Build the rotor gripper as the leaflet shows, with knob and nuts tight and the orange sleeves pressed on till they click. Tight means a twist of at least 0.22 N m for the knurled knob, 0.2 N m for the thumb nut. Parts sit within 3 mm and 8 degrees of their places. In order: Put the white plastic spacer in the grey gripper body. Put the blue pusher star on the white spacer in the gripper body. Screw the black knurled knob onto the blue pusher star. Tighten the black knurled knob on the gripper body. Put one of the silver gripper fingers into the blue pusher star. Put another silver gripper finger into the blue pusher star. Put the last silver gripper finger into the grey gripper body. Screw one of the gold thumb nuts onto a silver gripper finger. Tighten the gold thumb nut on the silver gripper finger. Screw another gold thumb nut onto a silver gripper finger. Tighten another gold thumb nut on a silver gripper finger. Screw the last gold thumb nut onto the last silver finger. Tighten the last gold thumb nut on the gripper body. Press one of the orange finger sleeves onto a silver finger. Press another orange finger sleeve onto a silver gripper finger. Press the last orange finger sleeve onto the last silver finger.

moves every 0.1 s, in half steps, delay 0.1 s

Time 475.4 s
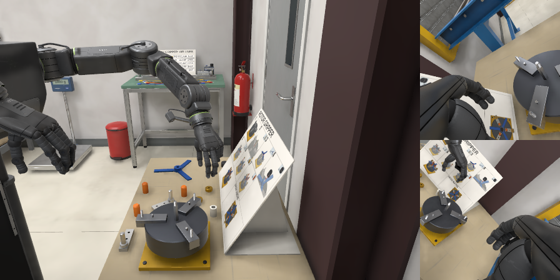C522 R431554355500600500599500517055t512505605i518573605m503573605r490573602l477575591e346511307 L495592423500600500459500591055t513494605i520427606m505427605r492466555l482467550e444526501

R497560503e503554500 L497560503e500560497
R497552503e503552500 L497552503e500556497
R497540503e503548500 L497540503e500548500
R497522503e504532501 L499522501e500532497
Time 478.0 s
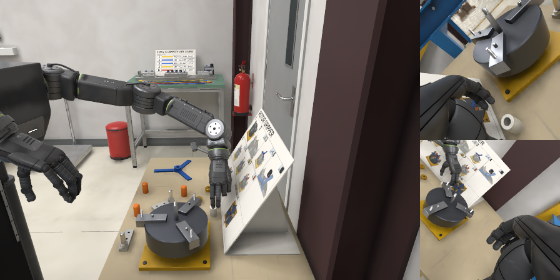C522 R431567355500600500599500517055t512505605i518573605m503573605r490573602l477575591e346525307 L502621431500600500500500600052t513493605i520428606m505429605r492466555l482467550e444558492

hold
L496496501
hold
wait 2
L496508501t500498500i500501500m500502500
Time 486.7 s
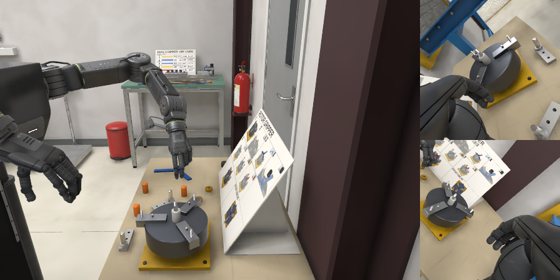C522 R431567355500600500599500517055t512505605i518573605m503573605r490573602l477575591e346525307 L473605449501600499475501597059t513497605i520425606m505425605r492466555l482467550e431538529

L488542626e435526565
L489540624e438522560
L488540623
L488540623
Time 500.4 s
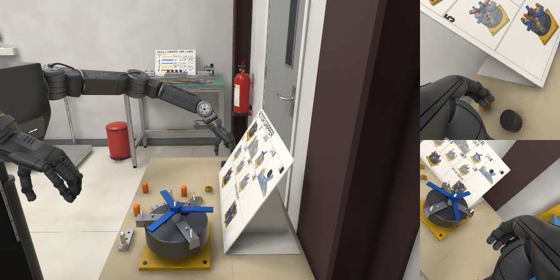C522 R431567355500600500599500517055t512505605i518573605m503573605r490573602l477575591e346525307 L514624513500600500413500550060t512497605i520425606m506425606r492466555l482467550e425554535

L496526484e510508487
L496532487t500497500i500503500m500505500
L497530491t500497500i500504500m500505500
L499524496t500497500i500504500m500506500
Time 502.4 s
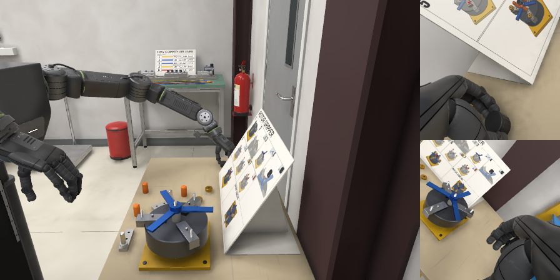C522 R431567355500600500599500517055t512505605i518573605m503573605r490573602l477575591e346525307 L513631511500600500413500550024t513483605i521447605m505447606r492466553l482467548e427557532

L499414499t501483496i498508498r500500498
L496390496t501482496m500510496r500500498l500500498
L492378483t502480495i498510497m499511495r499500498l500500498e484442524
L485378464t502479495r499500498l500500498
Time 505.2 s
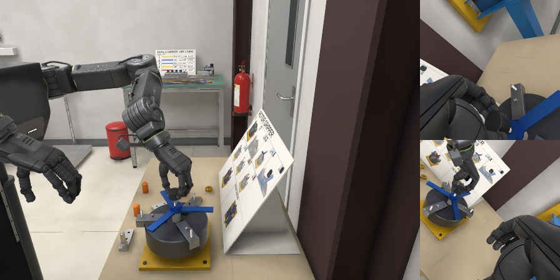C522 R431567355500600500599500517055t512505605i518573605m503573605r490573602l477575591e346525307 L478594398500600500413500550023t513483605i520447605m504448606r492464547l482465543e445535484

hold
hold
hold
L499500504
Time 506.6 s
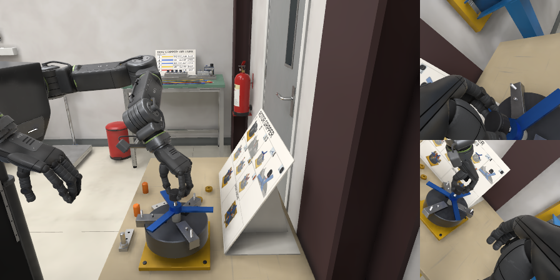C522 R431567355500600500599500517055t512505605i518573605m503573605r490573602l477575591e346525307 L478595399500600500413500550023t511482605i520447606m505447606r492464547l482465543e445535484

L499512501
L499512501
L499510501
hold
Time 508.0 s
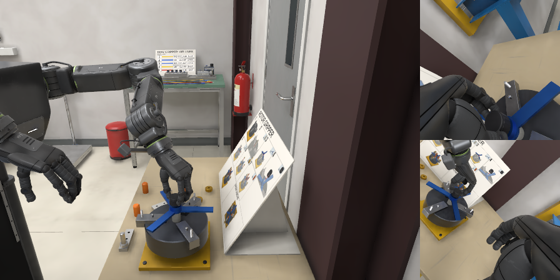C522 R431567355500600500599500517055t512505605i518573605m503573605r490573602l477575591e346525307 L478598398500600500419500559023t513483605i520447606m505448606r492464547l482465543e446538485

L496502501500540500500t500479494i498512495
L496502501500540500500
L496500501500542500500
L497500503499542501500
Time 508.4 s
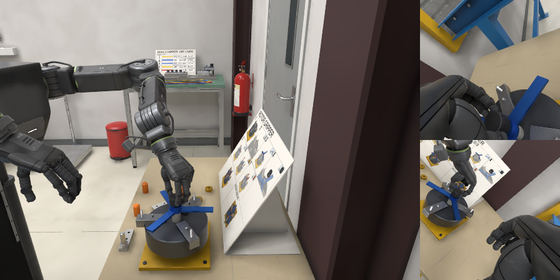C522 R431567355500600500599500517055t512505605i518573605m503573605r490573602l477575591e346525307 L478598398501600500436500577023t512483605i519447605m504448606r492464547l482465543e446539488

L497502503499542501500
L497502503500538500500
L497502503500526500500
hold
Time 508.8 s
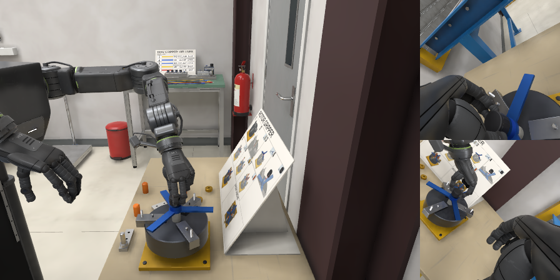C522 R431567355500600500599500517055t512505605i518573605m503573605r490573602l477575591e346525307 L478598398500600500454500589023t512483605i519447605m504448606r492464547l482465543e446541490

hold
hold
hold
L509500478t500489498i500506499m500505499
L521498464t499500500i500501500m500501500
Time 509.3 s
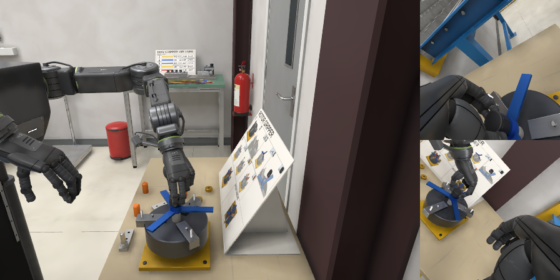C522 R431567355500600500599500517055t512505605i518573605m503573605r490573602l477575591e346525307 L478599398500600500459500591023t512483605i519447605m504448606r492464547l482465543e446541490

L537498501t500499500i500497501m500497501
L539500549t500493500i500494501m500495501
L493500571t500492499i500495500m500495500e491494572
L435498557t500500499i500493499m500492499r500500501l500500501e491484572
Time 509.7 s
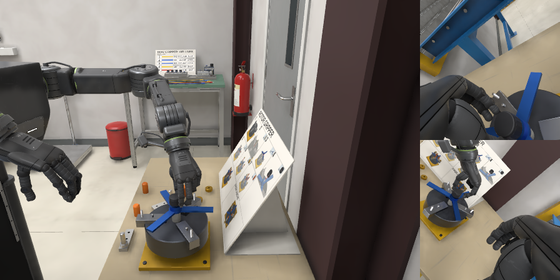C522 R431567355500600500599500517055t512505605i518573605m503573605r490573602l477575591e347525307 L483598398500600500459500591029t512488605i519446606m504447606r492464547l482465543e446543488

L411496500t500501500i500492500m500491500r500500503l501502502e498484516
L422498442t500498500m501493500r500501504l500501504e505492456
L479496420i504514499m501498499r500502506l500501503e509506420
L541496439i502509499m504507498e504516421
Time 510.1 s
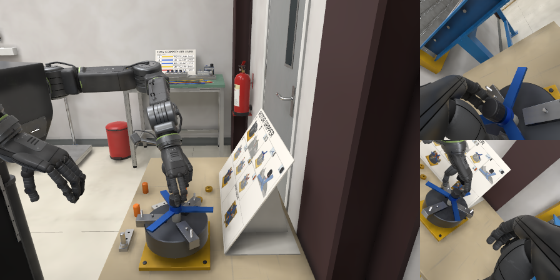C522 R432567356500600500599500517055t512505605i518573605m503573605r490573602l477575591e346525307 L474599401500600500458501591044t512487605i518431606m502430607r492464550l482467545e445540493

L576498504i501502500r500501503l500500501
L567504564l500500501
L511504587t492492500r500500501l500500501
L446502563t491490499i500499500l500500501
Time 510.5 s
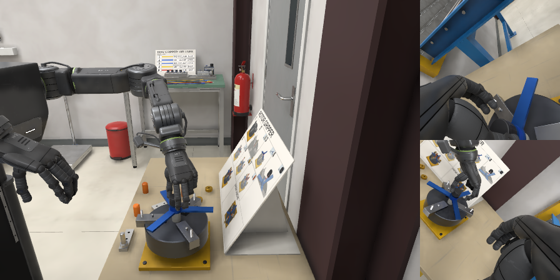C522 R430567355500600500599500517055t512505605i518573605m503573605r490573602l477575591e346525307 L481598398500600501459499591042t520492605i520438605m506437605r492466554l482467547e445543488

L415498495t498497500l501500502e498484516
L422496436i501506500e505486453
L478496419i503517500
L542496440m501508499l500500501
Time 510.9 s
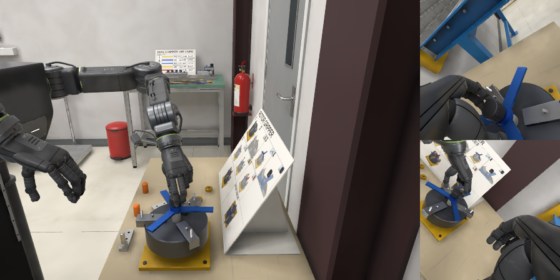C522 R432567356500600500599500517055t512505605i518573605m503573605r490573602l477575591e346525307 L474599401500600500458500591040t512483604i520431606m504430606r492466555l482467549e445540493

L579498507i500501500m500502500
L569504566
L511504587t492494499e494496572
L446504563t491491499i500499500
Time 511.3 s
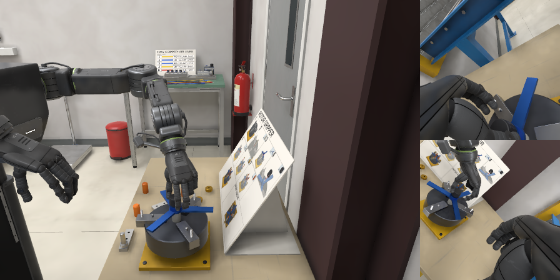C522 R430567355500600500599500517055t512505605i518573605m503573605r490573602l477575591e346525307 L481598398500600501459499591041t522491605i520439606m505437605r492466555l482467550e445543488

L414498497t497498500
L423498438
L479496418i503516499
L542496440i500509499m502508499
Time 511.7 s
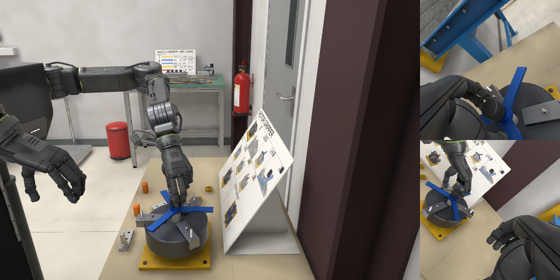C522 R432567356500600500599500517055t512505605i518573605m503573605r490573602l477575591e346525307 L474599401500600500458500591041t513484605i520431606m503430606r492466555l482467550e445541494

L578500506i500502500e503512472
L567504566i500499500
L511504587t492493499
L448502564t489490499i500499500m500499500
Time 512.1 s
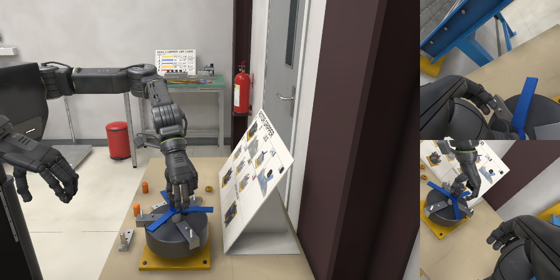C522 R430567355500600500599500517055t512505605i518573605m503573605r490573602l477575591e346525307 L481598398500600501459499591041t522492605i520439605m505438605r492466555l482467550e446543488

L415498495t497497499
L423496438t499500500
L478496419i503516500m501501500
L544496441i501509500m502508499
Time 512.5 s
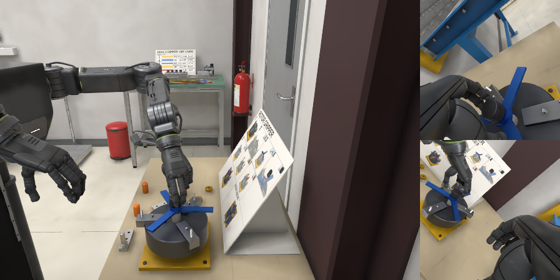C522 R432567356500600500599500517055t512505605i518573605m503573605r490573602l477575591e346525307 L474599401500600500458500591040t512483604i519431605m503430606r492466555l482467550e445541493

L579500507i500502500e502512476
L568502565i500499500m500501500
L511504587t492494500
L446502563t489490499
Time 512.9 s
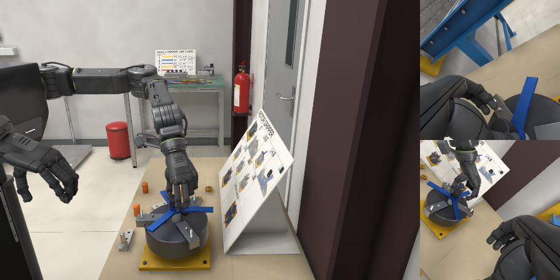C522 R430567355500600500599500517055t512505605i518573605m503573605r490573602l477575591e346525307 L481599398500600501459499591041t522492605i520439605m505438605r492466555l482467550e445543488

L415498495t497497500
L422496436t499500500e505490456
L478498419i503516500
L541498441i500509499
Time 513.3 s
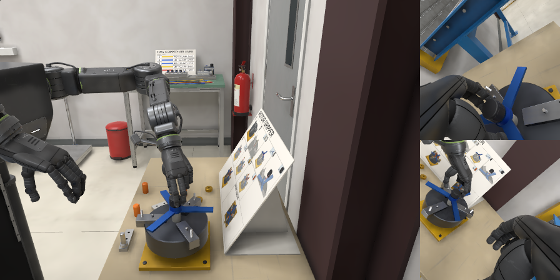C522 R432567356500600500599500517055t512505605i518573605m503573605r490573602l477575591e346525307 L474599401500600500458500591040t512483604i520432606m503431606r492466555l482467550e445541493

L579500507i500501500
L569502566
L511502587t492494500e494496575
L449502563t489490499e491486572
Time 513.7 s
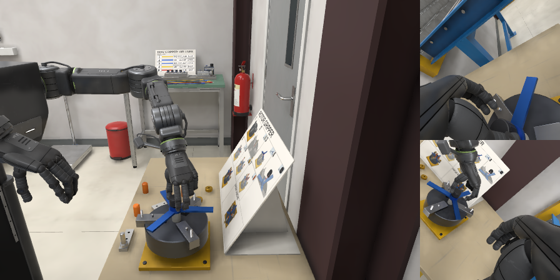C522 R430567355500600500599500517055t512505605i518573605m503573605r490573602l477575591e346525307 L479599395500600501459499591041t526492604i520439605m505438605r492466555l482467550e445544488

L429498501t497497500e498486518
L446498452e505494462
L478496454i503516500
L505498482i501512499
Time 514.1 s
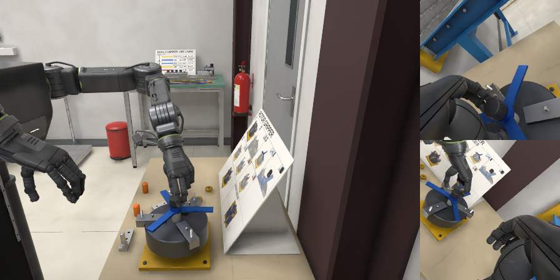C522 R432567356500600500599500517055t512505605i518573605m503573605r490573602l477575591e346525307 L477599403501600500458501591041t512483604i518425606m504435606r492466555l482467550e445541494

L518498505i500502500
Li500498500
L507500504
hold
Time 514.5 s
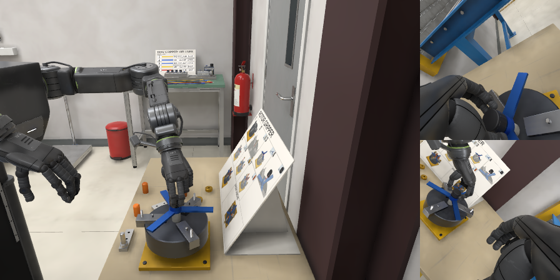C522 R431567355500600500599500517055t512505605i518573605m503573605r490573602l477575591e346525307 L477599399500600500459500591033t512484605i520439605m505438605r492466555l482467550e445542491

hold
hold
hold
L510498473
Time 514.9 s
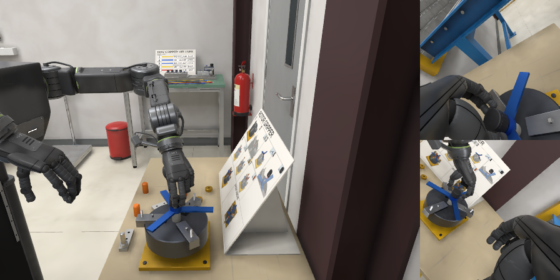C522 R431567355500600500599500517055t512505605i518573605m503573605r490573602l477575591e346525307 L477599399500600500459500591033t512483605i520437605m505438605r492466555l482467550e445542491

L524498455
L537498492
L536498549
L490500573t500485499
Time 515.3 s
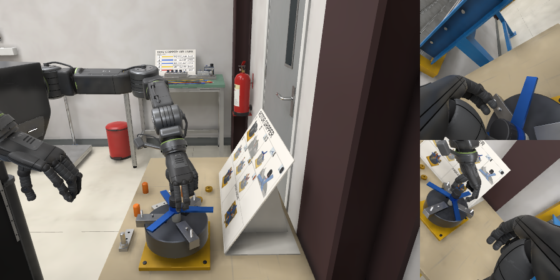C522 R431567356500600500599500517055t512505605i518573605m503573605r490573602l477575591e346525307 L480599395500600500459500591046t513496605i520437605m505438605r492466555l482467550e446543486

L435500560t500493499e490484573
L412498498t500499500e498480516
L426500441
L482500420i501517499m501504499
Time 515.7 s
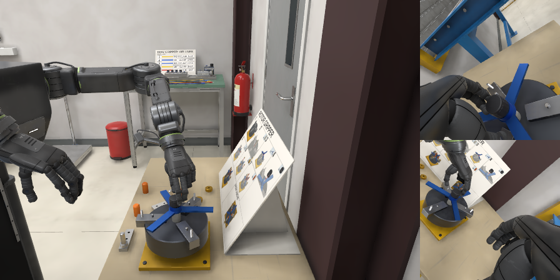C522 R431567355500600500599500517055t512505605i518573605m503573605r490573602l477575591e346525307 L477599404501600500458501591042t513483604i519424605m503433606r492466555l482467550e445541496

L546498442i500507499m502509498
L579500507i500501500m501502500
L567502566i500498501
L510502588t492494499m500499500e494496578
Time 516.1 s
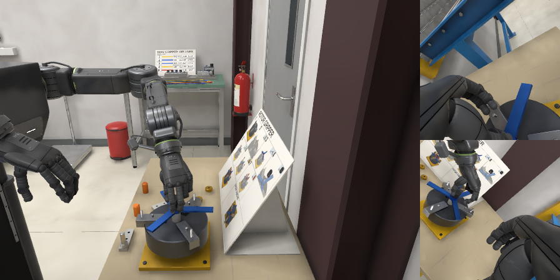C522 R430567355500600500599500517055t512505605i518573605m503573605r490573602l477575591e346525307 L478599393499600501459499591038t523489605i520439605m505438605r492466555l482467550e446543485

L448502564t489491499e493486571
L415498495t496497500e498482516
L423498438t498500500e505492456
L478498419i502517499m501502500e509506420
